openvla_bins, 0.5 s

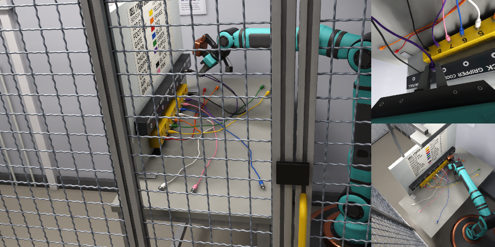R 69 -220 1929, -49 53 70, -54 44 -72, 13. Camera 901, -9 -88 -47

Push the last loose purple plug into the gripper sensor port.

92 153 102 123 83 104 0
